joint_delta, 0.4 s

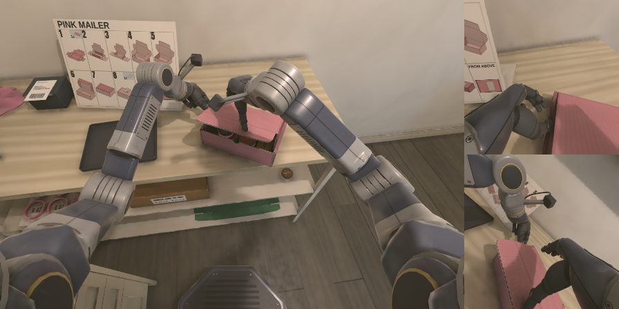R joints 19 57 -59 103 26 -85 37, 539 -11 184, 20 7 -98, 92 32 21, 96, tips 14 -16 120, 21 101 126, 4 106 125, -12 107 122, -28 103 103. L joints 14 50 -31 66 34 -75 42, 647 87 86, -9 -55 -83, -95 -20 23, 24, tips 18 -27 124, 24 -66 125, 7 -66 125, -10 -40 66, -21 -39 60. Torso joints 585. Base. Head 0 55. Camera 103 1 595, 57 0 -82, 0 -100 0

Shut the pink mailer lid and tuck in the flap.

R489475469480492488527500t503500500i500504498m501499500l500501499 L497492495498493507503499t494499500i500500500m499501500r500500499l500500500 T498 B500500500
